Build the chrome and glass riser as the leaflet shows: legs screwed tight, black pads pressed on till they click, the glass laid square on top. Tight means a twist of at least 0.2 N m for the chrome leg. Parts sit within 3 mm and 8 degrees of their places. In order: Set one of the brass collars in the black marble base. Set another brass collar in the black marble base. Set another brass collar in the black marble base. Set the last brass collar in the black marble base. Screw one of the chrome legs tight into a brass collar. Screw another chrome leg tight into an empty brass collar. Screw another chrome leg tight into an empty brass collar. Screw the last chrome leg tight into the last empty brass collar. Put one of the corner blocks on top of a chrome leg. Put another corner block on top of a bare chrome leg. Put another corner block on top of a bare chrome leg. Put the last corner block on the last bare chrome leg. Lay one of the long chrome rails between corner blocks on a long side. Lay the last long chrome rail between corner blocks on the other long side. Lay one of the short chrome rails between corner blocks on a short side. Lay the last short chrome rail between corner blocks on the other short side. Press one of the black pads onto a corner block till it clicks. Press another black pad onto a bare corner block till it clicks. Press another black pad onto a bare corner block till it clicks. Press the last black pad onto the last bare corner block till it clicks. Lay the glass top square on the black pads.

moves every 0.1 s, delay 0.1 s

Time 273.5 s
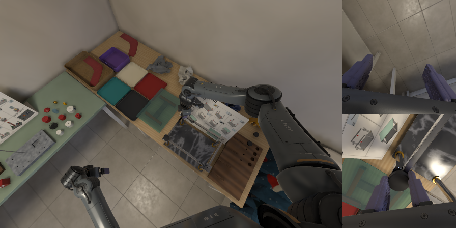C568 R524702333501600499514499401035e581599302 L397709239500600501405500469094e461651176 E483568

hold
R500501500
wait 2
R499492500
R499482500
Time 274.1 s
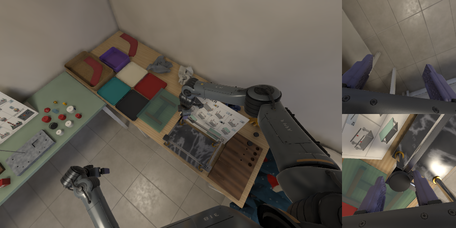C568 R524703333501600499514499401052e581599302 L397709239500600501405500469094e461651176 E483568

R500471501
R500465501e509481506
R501462502e509479506
R502464500e509481504
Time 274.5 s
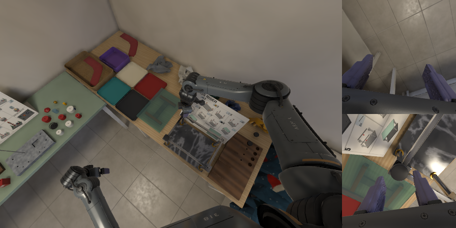C568 R524691333501600499514499401051e584593304 L397709239500600501405500469094e461651176 E483568

R501471499e506480504
R499480498e502482504
R499490499e499488503
Re499496501
